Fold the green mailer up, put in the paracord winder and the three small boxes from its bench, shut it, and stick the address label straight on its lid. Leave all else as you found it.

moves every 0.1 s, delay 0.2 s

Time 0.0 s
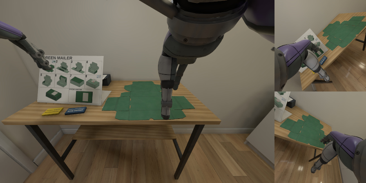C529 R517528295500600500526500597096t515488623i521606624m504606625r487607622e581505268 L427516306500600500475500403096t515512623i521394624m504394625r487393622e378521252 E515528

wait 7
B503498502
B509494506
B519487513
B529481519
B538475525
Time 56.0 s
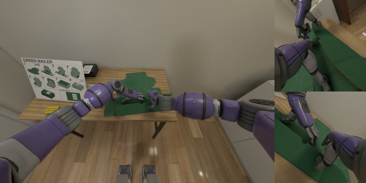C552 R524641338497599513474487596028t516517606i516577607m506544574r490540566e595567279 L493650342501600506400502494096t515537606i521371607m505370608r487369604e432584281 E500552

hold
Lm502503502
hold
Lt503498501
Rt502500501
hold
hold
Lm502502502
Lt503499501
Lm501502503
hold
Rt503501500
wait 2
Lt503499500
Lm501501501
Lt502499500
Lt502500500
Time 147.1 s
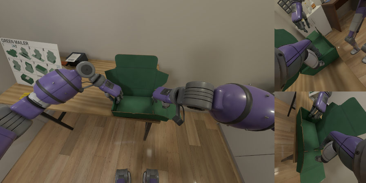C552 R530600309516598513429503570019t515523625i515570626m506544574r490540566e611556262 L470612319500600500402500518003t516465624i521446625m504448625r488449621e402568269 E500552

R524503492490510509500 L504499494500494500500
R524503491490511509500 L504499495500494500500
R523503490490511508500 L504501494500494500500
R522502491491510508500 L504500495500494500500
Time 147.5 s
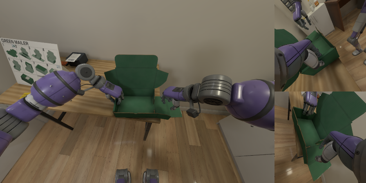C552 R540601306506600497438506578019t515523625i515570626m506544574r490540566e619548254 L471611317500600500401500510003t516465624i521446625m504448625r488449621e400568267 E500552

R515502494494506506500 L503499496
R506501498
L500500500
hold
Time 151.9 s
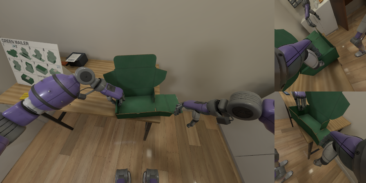C552 R556611292482595474451514586058t515510625i521584625m504583625r488583621e626534235 L473612315500600500400500503003t515465624i520447625m504448624r487449621e399568266 E500552

R483507494t500501500i500499500m500499500
Rt500496500
hold
R498500501
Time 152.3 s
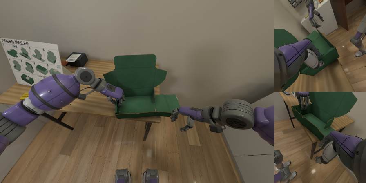C552 R551615287480594473453515587045t515518624i521579625m503579625r488582621e626537235 L472612315500600500400500503003t515465624i520447625m504448624r487449622e399568266 E500552

Rt500499500m501503500
hold
R495501508501500500500
R492502518502501499500m502503500
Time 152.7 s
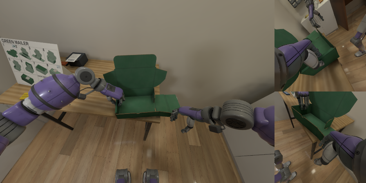C552 R550615287479594473453515587052t515513624i521581625m503580625r488582621e625537235 L472612315500600500400500503003t515465624i520447625m504448624r487449622e399568266 E500552

R490501523502502499500m502504501
R492500521502502498500
R494499520502501498500m502503501
R496499519502501498500m502501500
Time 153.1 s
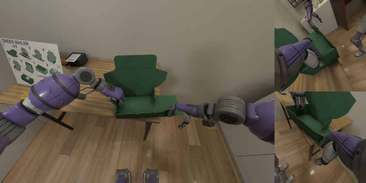C552 R548615294479595476457513589053t515513624i521581625m503582625r488582621e624541239 L472612315500600500400500503003t515465624i520447625m504448624r487448622e399568265 E500552

R492498521503504497500
R486499523504506495500m500499499
R477499521505508493500m499498500e485524526
R472500516505509492500i500501500m498498500
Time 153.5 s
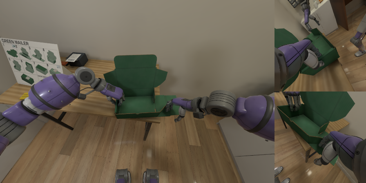C552 R545615302482596480461512591054t515513624i521580625m506583626r488582621e622546244 L472612315500600500400500503003t515465624i520447625m504448624r487448622e399568266 E500552

R468499509506510491500m499499500
R469499502505510491500
R471498496505509492500
R475499492504508493500i500501500
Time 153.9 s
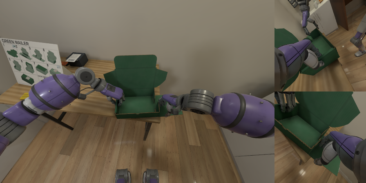C552 R534615307491599489474508596053t515513624i521580625m504581625r488582621e615558255 L472612315500600500400500503003t515465624i520447625m504448624r487448622e399568266 E500552

R479501490504507494500i500501500
R483501489503505496500e479517513 Lt501460479i499522488m501516490r501503499
R489501492502503498500
R495501496
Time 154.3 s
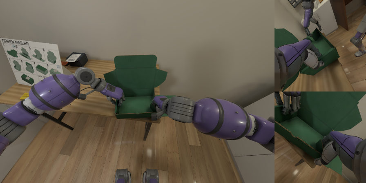C552 R525614305499600496486504599053t515513624i521581625m504581625r488582621e604569263 L472612315500600500400500503003t515465624i520447625m504448624r487448622e399568266 E500552

Ri501500500
hold
Ri501499500
hold
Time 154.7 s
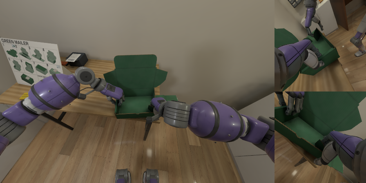C552 R523614303500600497488503599054t515513624i521582625m504581625r488582621e600571265 L472612315500600500400500503003t515466624i520447625m505448624r488449622e399568266 E500552

Rt500501500i500500499m500499500r500499500
R497502499500501500500t500505500i499500500m500495500r500495500
R492503496501502500500
R489504495501502500500t500505500m500495500r500495500
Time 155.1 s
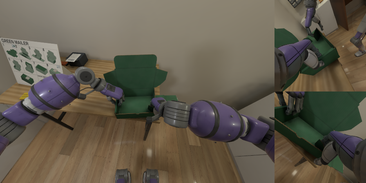C552 R523614303500600497488503599053t515513624i521582625m504580625r488581621e600571265 L472612315500600500400500503003t515466624i520447625m505448624r488449622e399568266 E500552

R490504495501502500500t500504500m500495500r500495500
R494503497t500504500i501500500m500495500r500495500
Rt500504500m500495500r500495500
Rt500504500m500495500r500496500
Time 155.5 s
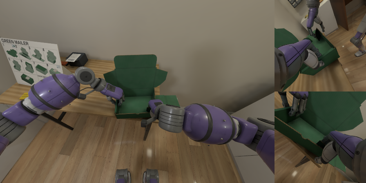C552 R519616301500600498491502600044t515519624i520582625m504573625r488574621e597575265 L472612315500600500400500503003t515466624i520447625m505448624r488449622e399568266 E500552

R500500500t500504500m500500499r500496500
Rt500504500m500501500r500496500
Rt500504500r500496500
Rt500504500r500496500
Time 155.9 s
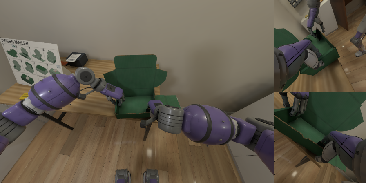C552 R519616301500600498491502600038t515524624i521582625m504572625r488568621e596576265 L472612315500600500400500503003t515466624i520447625m505448624r488449622e399568266 E500552

Rt500504500r500496500
Rt500504500r500496500
Rt500504500r500496500
Rt500503500r500496500
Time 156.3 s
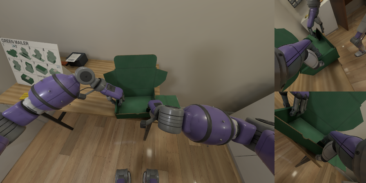C552 R519616301500600498491502600034t515529624i521583625m504572626r488563621e596576265 L472612315500600500400500503003t515466624i520447625m505448624r488449622e399568266 E500552

Rt500503500r500495500
Rt500503500r500501500
Rt500503500
Rt500503500
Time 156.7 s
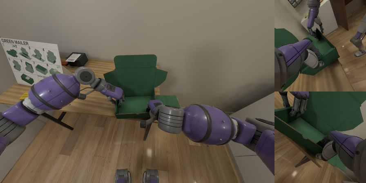C552 R519616301500600498491502600030t515533624i521583625m504572626r487560622e596575265 L472612315500600500400500503003t515466624i520447625m505448624r488449622e399568266 E500552

Rt499503500
Rt499504500 Lt502460478i499522489m500515491
hold
Rt500504500
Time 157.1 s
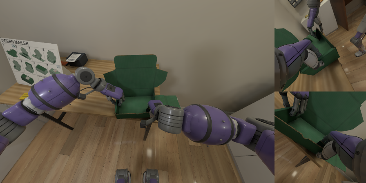C552 R519616301500600498491502600026t515536624i521583625m504572626r487562622e596575265 L472612315500600500400500503003t515466624i520447625m505448624r488449622e399568266 E500552

Rt500504500
Rt500501499i500499500m500498499r500509500
Rt502513494i499491499m500494498
Rt503524488i499484498m500491497
Rt504529485i499482497m500490497
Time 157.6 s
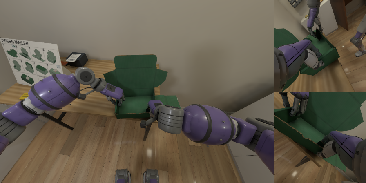C552 R519616301500600498491502600023t515539625i521583625m504572626r487564622e596576265 L472612315500600500400500503003t515466624i521447625m504448624r488449622e399568266 E500552

Rt504524486i500487497m500491497r500499500
Rt505524486i500488497m500489496r500497499
Rt505525484i500486496m501488495r500498499
Rt505527484i500485496m501486495r500494499
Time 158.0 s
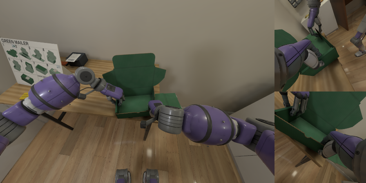C552 R519616300500600498491502600004t515550620i520570624m504568624r487570622e596576265 L472612315500600500400500503003t515465624i521447625m504448624r488449622e399568266 E500552

hold
Ri500484496
Rt505528483m500485495r500498500
Ri500483495m500484495r501497499
hold
Rt505529482i499482494m501484494r501495499
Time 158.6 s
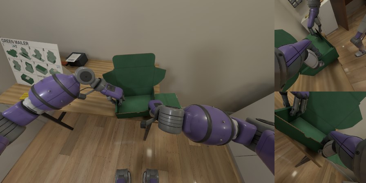C552 R519616301500600499491501600003t515550621i521569624m504567625r488566621e596575265 L472612315500600500400500503003t515465624i521447625m504448624r488449622e399568266 E500552

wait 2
Rr500498499
hold
Rt505528483i500484495
R501500505499500500500t502514493i500492498m500492497r500499500
R504500512498500500500t500499500i500501500m500499500r500500501
R509499518m500501500r500501500
R514500519t500499500i500502500m500502500r500502500
R520500515499499501500t500500499i500503500m500503500r500502500
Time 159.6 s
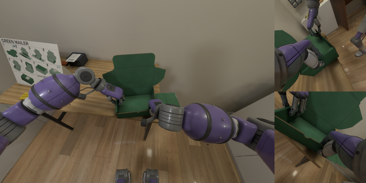C552 R520616303500600497491503600005t515548622i520569624m504567625r488566622e597575266 L473612315500600500400500503003t515465624i520446625m504448624r488450621e399568266 E500552

R524501509499497504500t500499499i500504500m500503500r500504500 Li498524487
R523499505500496506500t499485500i500511501m500508500r500509500 Lr501504498
R519497501501495506500t500470500i501518501m500513500r500513500e526478481
R515496499502495505500t500468501i501517501m500514500r500514500
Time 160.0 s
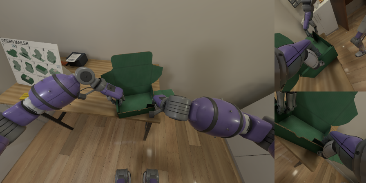C552 R527616308498600496489504599013t515543623i520573624m504570625r488569622e603569263 L473612315500600500400500502002t516465624i521446625m504449624r488451621e399568265 E500552

R515496499502495505500t500482501i501508500m500508500r500507500 Li497523488m501513492
R512497499501497504500t500495501i500499500m500501500r500501500
Ri500496500m500497500r500498500
R501500500500500501500i500496500m500496500
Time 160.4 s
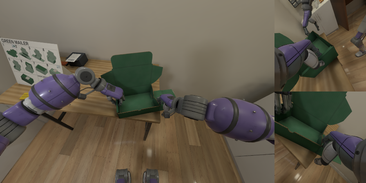C552 R534614308490600498482501598061t515513624i521592626m504585625r488584622e613561255 L473612315500600500400500502002t517465624i522446625m504449624r489452620e399568265 E500552

Ri500496500
Ri500496500
Ri500496500
Ri500496500e499505498
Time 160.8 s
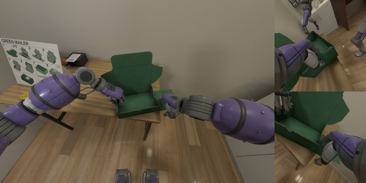C552 R535614308488599498481500598056t515513624i521587626m504581625r488582622e615559253 L473612315500600500400500502002t517465624i522446625m505449624r489452620e399568265 E500552

Ri500497500e497513493
R499501500e494520488
Re492523485
Re490524484
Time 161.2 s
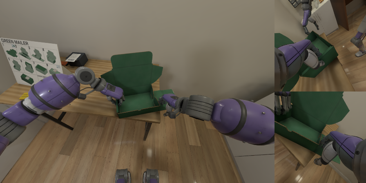C552 R535614308488599498481500598053t515513624i521582626m504581625r488582622e614561252 L473612315500600500400500502002t517465624i522446625m505449624r489452620e399568265 E500552

Re488526484
R500500500e486527483
Re483529483
Re480529482
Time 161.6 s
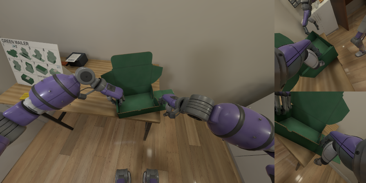C552 R535614309488599498481500598053t515513624i521581626m504581625r488582622e610571246 L473612316500600500400500502002t517465624i522446625m505449624r489452620e399568266 E500552

Re476530482
Re472530482
Re469530482
R502500499500499499500t500496500i500503500m500503500r500503500e472523483
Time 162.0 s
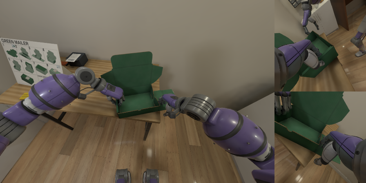C552 R535614308488599498481500598053t515513624i521581626m504581625r488582622e602583238 L473612315500600500400500502002t517465624i522446625m505449624r489452620e399568265 E500552

R512497494500494499500t500494500i500505500m500506500r500505500e494506484 L500504498
R522494489500490498500m500505500 L500502498
R527493486501488497500 L500500498
R526493487501488498500 L500499498t499461479
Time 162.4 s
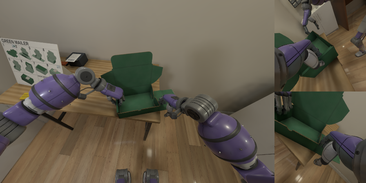C552 R537614307489599497477500597059t515510624i521584626m504584625r488584622e594592231 L473612315500600500400500502002t517465624i522446625m505449624r489452620e399568265 E500552

R524496491501487498500 L500499499500501500500
R523499496501485499500 L500499500500502500500
R522501498502484499500 L500499501500503500500
R521501499502484499500 L500500500500503500500
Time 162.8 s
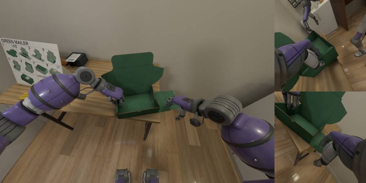C552 R548611302493600497460500592064t515507624i521586626m504586625r488587622e606581224 L473612315500600500400500503003t516465624i522446625m505449624r489451621e399568265 E500552

R520501499502485499500 L500500500500502500500
R521501499502485500500 L500500500500502500500
R522501498502485500500 L500500500500503500500
R521502498502485500500 L500500500500503500500
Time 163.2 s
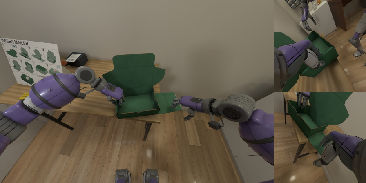C552 R557611302495600499441498580064t515507624i521586626m504586625r488587622e615569222 L473611315500600500400500507003t516465624i522446625m505449624r489451621e399568266 E500552

R522505499504485503500 L500500500500503500500
R523508499506485507500 L500500500500503500500
R524510499508486509500 L500500500500503500500
R523510498508486509500 L500500500500503500500
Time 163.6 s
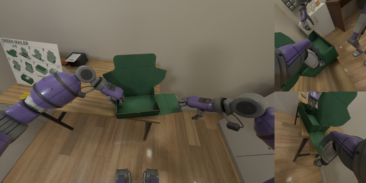C552 R566612301493600501425494565064t515507624i521586626m504586625r488587622e619561220 L473611315500600500401500510003t516465624i522446625m505449624r489451621e400568267 E500552

R523510498508486509500 L500500500500503500500
R521510499508487509500 L500500500500503501500
R515515498508491511500
R509519498507495512500 L500501500500501500500
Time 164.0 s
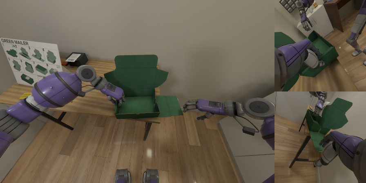C552 R575616301479597510415477548064t515507624i521586626m504586625r488587622e617565216 L473611315500600500401501515003t516465624i522446625m505449624r489451621e400568268 E500552

R506523498506498512500 Lm500513493r500504498
R505523499505499513500
R504523498505499513500
R503522499506499512500
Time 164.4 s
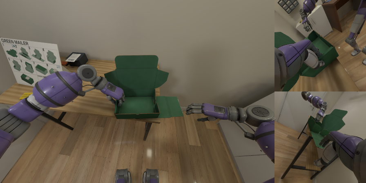C552 R579622301461591517417458536064t515507624i521586626m504586625r488587622e610575216 L473612315500600500401500517003t516465624i522446625m505449624r488451621e401568268 E500552

R498525499506500512500 L500502499
R493528501506501513500 L500504499
R490530501505502513500 L500505500
R490527501505502511500 L500506500
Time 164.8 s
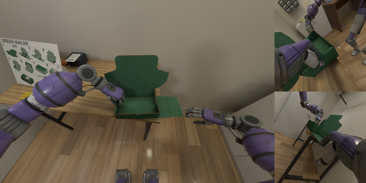C552 R579632300445580524426440531064t515507624i521586626m504586625r488587622e603584220 L473612315500600500401500516003t516465624i522446625m504449624r488451621e401568268 E500552

R493517501503502507500
hold
hold
hold
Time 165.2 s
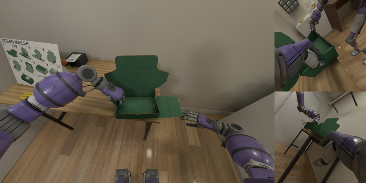C552 R575641301433568531438427528064t515507624i521586626m504586625r488587622e594591228 L473612315500600500401500516003t516465624i522446625m504449624r488452620e401569268 E500552

R493501507500499500500 L499507500
R484502514 L499508500
R480503518500500501500 L499509500
R481501517500500501500
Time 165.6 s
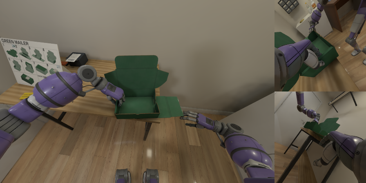C552 R574642302433568531438427528064t515507624i521586626m504586625r488587622e594592229 L473612315500600500401500516003t516465624i522446625m504449624r488452620e401569268 E500552

R488489511501500501500 L499510500t505459477i497524487m501511494
R496475506501500502500e507496490
R498467502501499501500
R496465502500498501500
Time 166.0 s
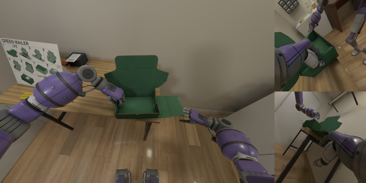C552 R567641308432567531439426528064t515507624i521586626m504586625r488587622e591594232 L473612315501600500401500516002t517465624i522446625m506449624r488452620e401569268 E500552

R494465502500498501500
R494466503500498501500m500501500
R490469503501497501500
R486473503501496501500
